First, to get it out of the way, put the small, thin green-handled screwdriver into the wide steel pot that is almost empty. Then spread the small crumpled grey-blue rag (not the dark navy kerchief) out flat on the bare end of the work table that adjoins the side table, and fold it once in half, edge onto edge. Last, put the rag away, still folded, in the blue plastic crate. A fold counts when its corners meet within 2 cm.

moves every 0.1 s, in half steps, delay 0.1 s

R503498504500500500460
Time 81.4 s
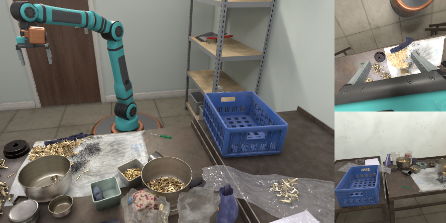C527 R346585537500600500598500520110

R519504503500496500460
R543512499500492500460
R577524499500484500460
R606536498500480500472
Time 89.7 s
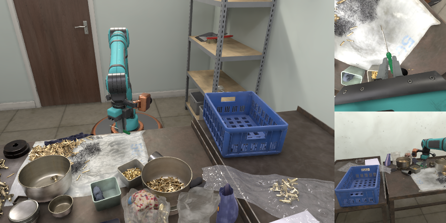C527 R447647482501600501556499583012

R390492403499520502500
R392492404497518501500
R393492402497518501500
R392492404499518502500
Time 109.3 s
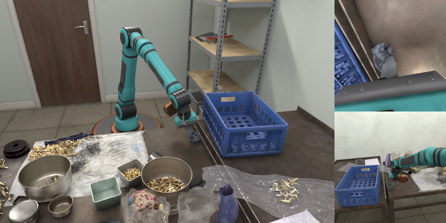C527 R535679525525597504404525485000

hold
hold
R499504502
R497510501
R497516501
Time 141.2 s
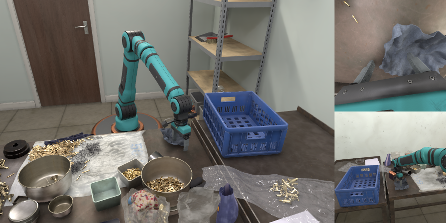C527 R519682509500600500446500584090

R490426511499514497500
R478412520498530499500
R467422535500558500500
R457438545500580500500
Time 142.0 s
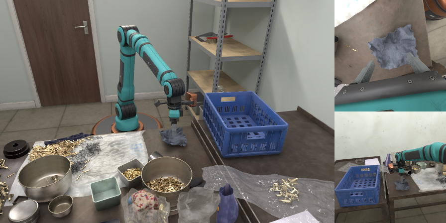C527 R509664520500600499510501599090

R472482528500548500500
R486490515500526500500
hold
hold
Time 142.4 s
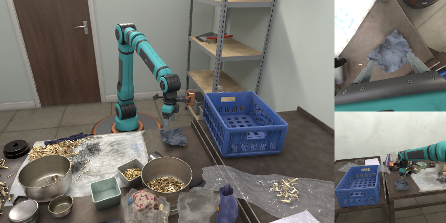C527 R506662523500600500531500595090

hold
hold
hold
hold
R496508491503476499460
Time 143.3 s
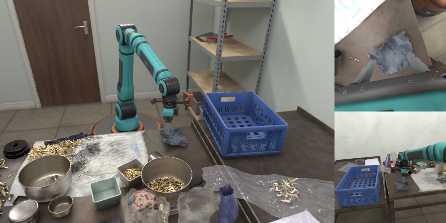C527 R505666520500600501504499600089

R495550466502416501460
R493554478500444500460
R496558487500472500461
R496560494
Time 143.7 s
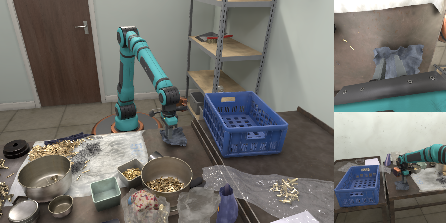C527 R504674514499600502461498592014

R499554497
R497536501500500500500
hold
hold
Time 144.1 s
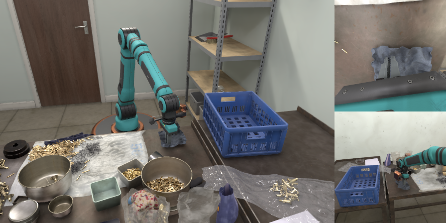C527 R504682513499600502459498591005

hold
hold
R496504507500500500540
R485504528498500499540
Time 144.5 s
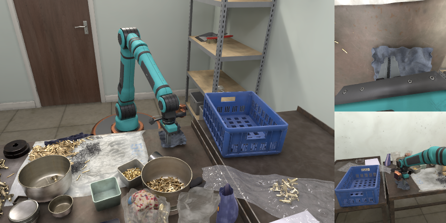C527 R504682513499600502459498591006

R475504553498500499540
R472504560498500499540
R473504553500500500540
R481504537500500500534
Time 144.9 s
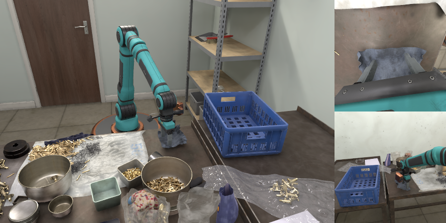C527 R501682520500600500459500591087

R485504524
R493504514
hold
hold
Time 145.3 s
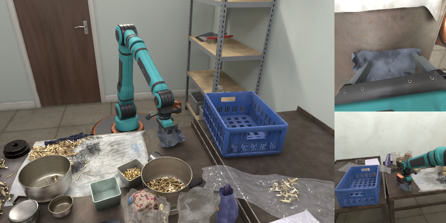C527 R499683524500600500458500591110

hold
hold
hold
hold
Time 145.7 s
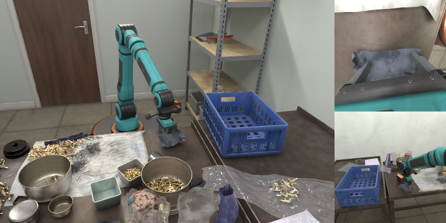C527 R499683524500600500459500591110

hold
hold
R496476503
R499448502502502501500
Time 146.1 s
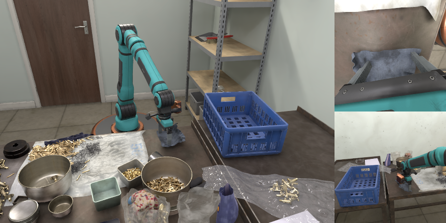C527 R499682524500600500459500591110

R509414496500508500500
R522396487500514500500
R534400477498520499500
R539418473498522499500
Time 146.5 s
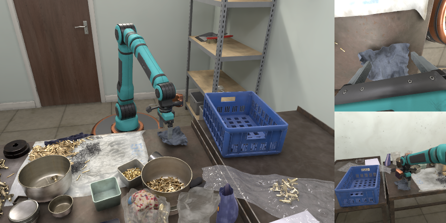C527 R502668522500600500464500593110

R531448480500518500500
R517472489500510500500
hold
hold
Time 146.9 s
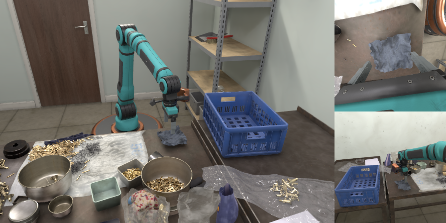C527 R506662519500600500472500596110

hold
hold
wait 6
R500500504500498500460
R511510519498494499460
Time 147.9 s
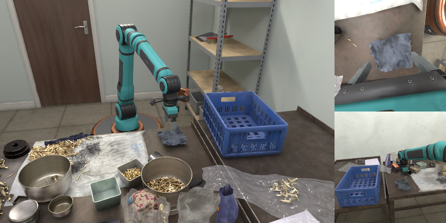C527 R506662519500600500471500596109

R522524536498488499460
R537540555496480498460
R544548563496476498460
R541554557496476498468
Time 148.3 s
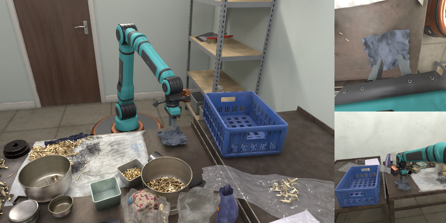C527 R510666525500600499465501593029

R531554545498482499500
R519556528
R510558516
R503552508499498497500
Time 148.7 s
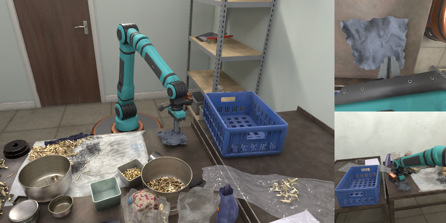C527 R515677532501600498456502590006

R500546504
R499530502
R497514501500500500500
R497504501
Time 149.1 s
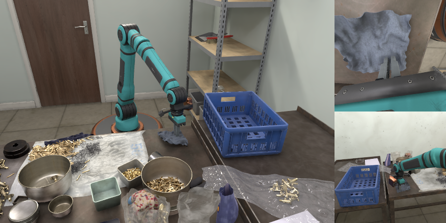C527 R516682532501600498455503589006

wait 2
R513504475502500501540
R526504448502500501540
R532504438502500501540
R527504447502500501540
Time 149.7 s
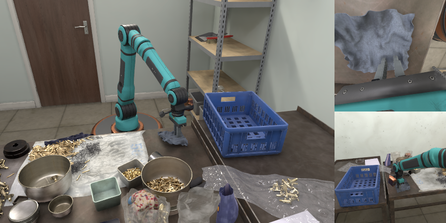C527 R518682528501600499455501589041

R517504462500500500540
R511504474500500500540
R505504487498500499522
hold
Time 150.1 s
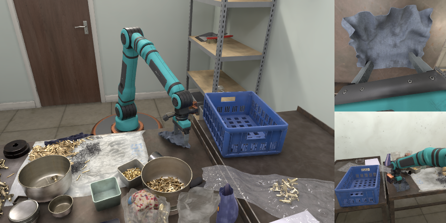C527 R521683521500600500455500589109

hold
hold
hold
hold
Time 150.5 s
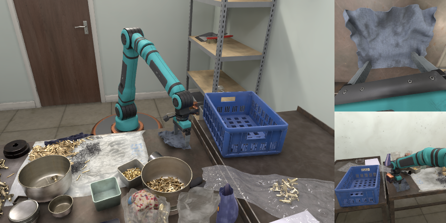C527 R521682521500600500455500589110

hold
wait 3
R498472499
R496442500498504499500
R479414501498524499500
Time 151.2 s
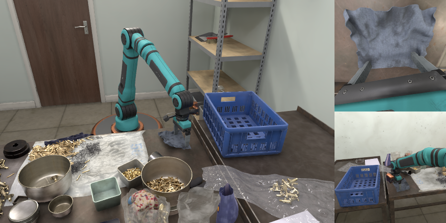C527 R521682521500600500455500589110

R459406506500550500500
R438418507500582500500
R424434508501600498500
R424450508500602500500
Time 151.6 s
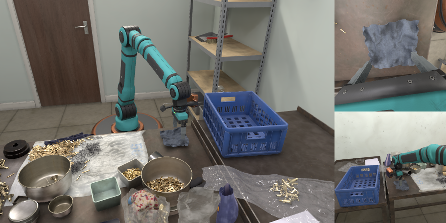C527 R517669521500600500476500597110

R431460507500588500500
R455474504500560500500
hold
hold
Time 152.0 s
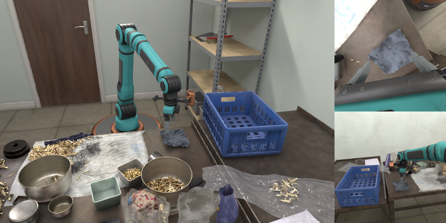C527 R505662522500600500529500596110

hold
hold
hold
hold
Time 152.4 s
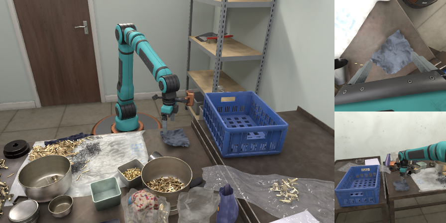C527 R505662522500600500532500595110

hold
hold
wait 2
R513506493500520500460
R530514481499542502460
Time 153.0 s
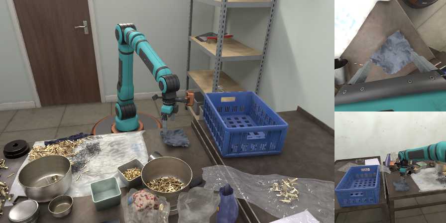C527 R505662522500600500532500595110

R549526469499568502460
R563534460497584501460
R567538458497592501460
R567540458496592503465
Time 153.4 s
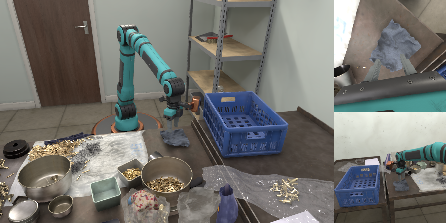C527 R511665518499600500559501581043

R556542466496578503500
R540544474497560501500
R525548486498536499500
R513550493
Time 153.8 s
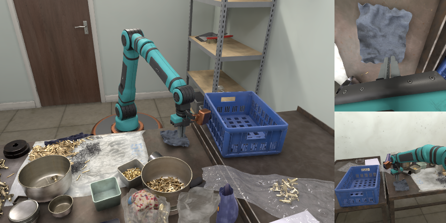C527 R522674511497600499590503543006

R505552498
R500546500
R499530502
hold
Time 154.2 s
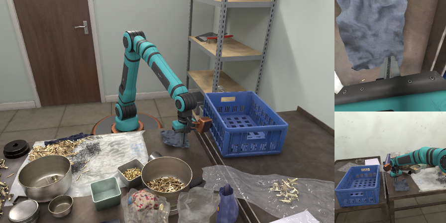C527 R523681511498600499592503539006

hold
hold
hold
R468504488500500500540
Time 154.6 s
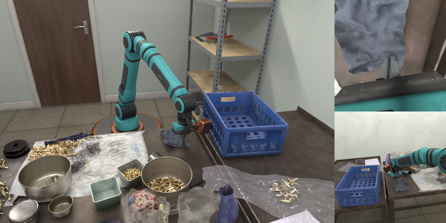C527 R523682511498600499592502539006

R439504478501500498540
R426504473501500498540
R432504479501500498540
R450504488500500500540
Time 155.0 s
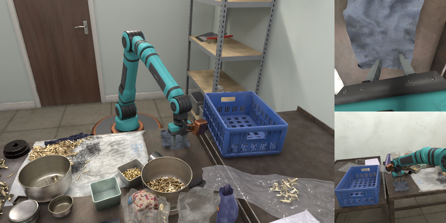C527 R516682508499600500592501539056

R463504493500500500533
R477504497
hold
hold
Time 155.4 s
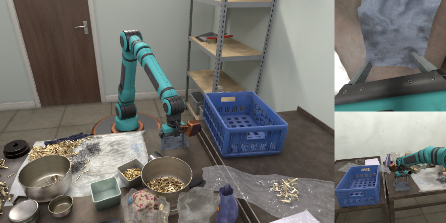C527 R510682506500600500592500539109

hold
hold
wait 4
R497476501
R496446503
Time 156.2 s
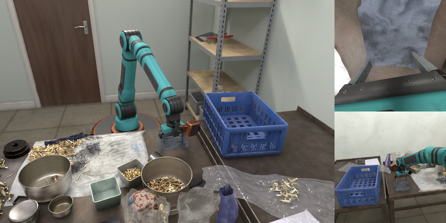C527 R509682506500600500592500539110

R497408514499502502500
R497388532500506500500
R497396563500516500500
R497412589500526500500
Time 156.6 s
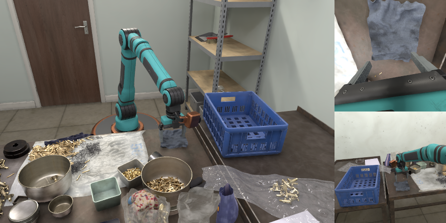C527 R509667510500600500593500536110

R498436600500530500500
R498452591501528498500
R498470562501518498500
hold
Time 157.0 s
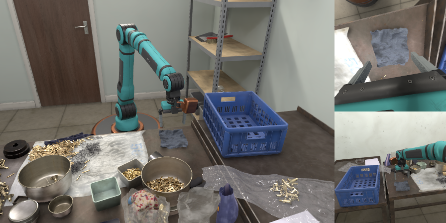C527 R509659523500600500597500522110

hold
hold
hold
R506514514499508502460
R516534526499514502460
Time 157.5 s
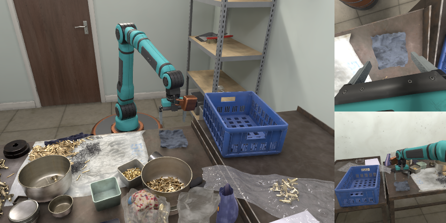C527 R510658526500600500598500520110

R528558541501522503460
R533570546501526503460
R532574543500526504460
R525568535498522504460
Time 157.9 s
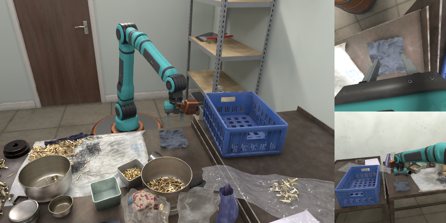C527 R513666531499600500599501510049

R515562523499514502500
R506558514
R501552507
R500546504
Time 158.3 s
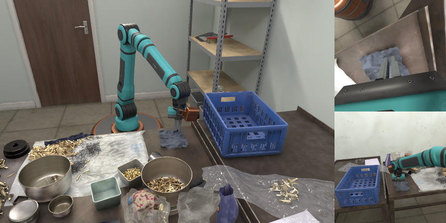C527 R517678535497600500600503500007

R499530502
R499514502498500499497
R497504501
R497504501500500500500
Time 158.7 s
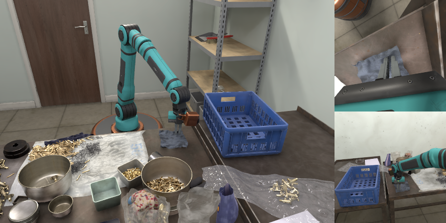C527 R517682535497600500600503500000

R497504501500500500508
hold
hold
hold
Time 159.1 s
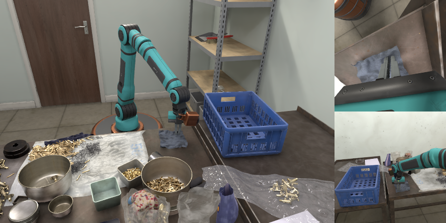C527 R517682535498600500600502500006

hold
R466504501501500498540
R440504499501500498540
R427504498501500498540
R436504499501500498540
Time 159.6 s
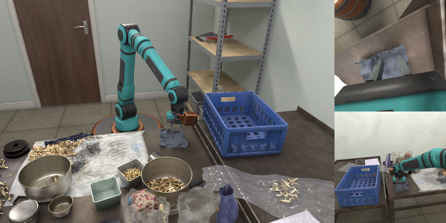C527 R512682535499600500600501500046

R453504499500500500540
R469504500500500500539
R482504500499500502500
hold
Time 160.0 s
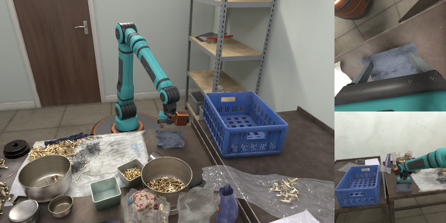C527 R505683535500600500600500500109

hold
hold
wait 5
R496482500
R496458500
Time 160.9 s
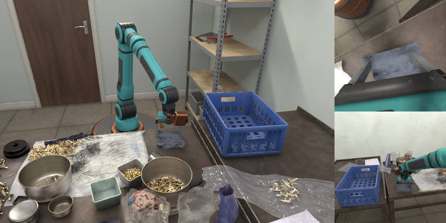C527 R504683535500600500600500500110

R496428500
R499406497500498500500
R502400483500488500500
R504404466500476500500
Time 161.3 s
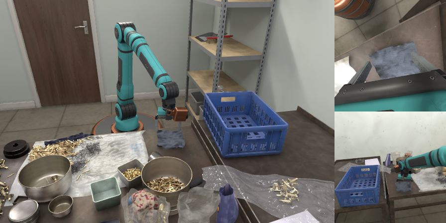C527 R504674535499600500600501500110

R505420455500468500500
R505438455501468498500
R503460468501478498500
hold
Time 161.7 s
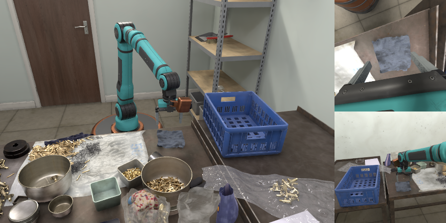C527 R505660528500600500599500515110

R500490496500496500500
hold
hold
hold
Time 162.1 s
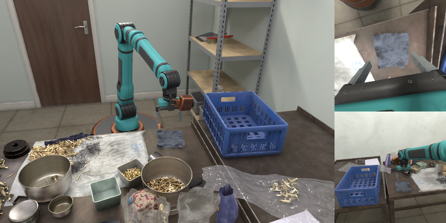C527 R505658526500600500598500520110

R495508504500520500460
R492522507500542500460
R488538510499570502460
R487548512501588503460
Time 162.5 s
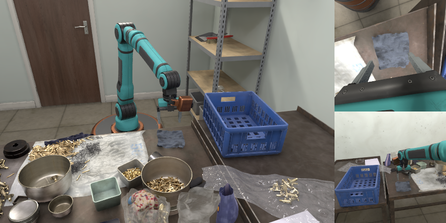C527 R505659527500600500599500512085

R487552512501600503460
R487554512501600503463
R490552511500590504500
R491550509500574504500
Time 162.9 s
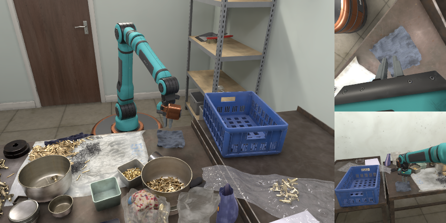C527 R503669528499600501589502454006

R494552508499548502500
R495554504
R495552504
R497546501
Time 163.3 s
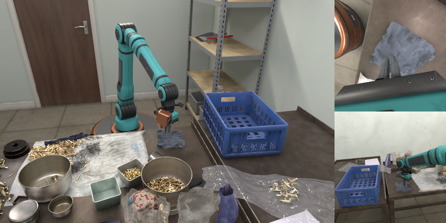C527 R502678529498600502574503432006

R496530503
R497516501500500500500
hold
R499504502
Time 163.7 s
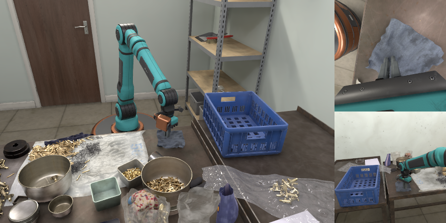C527 R502682529498600502573502432006

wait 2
R481504520498500499540
R469504534498500499540
R474504534499500497540
R493504519498500499532
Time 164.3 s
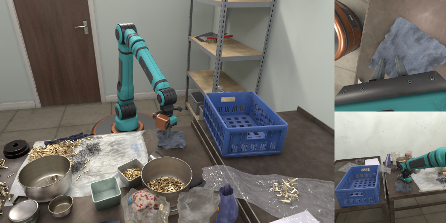C527 R499682532499600500573501432048

hold
hold
hold
hold
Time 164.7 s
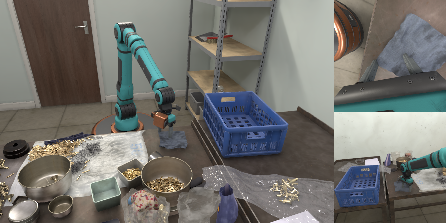C527 R500683533500600500573500432070

hold
R499476502
R500448500502498501500
R504414497502494501500
R508396493500484500500
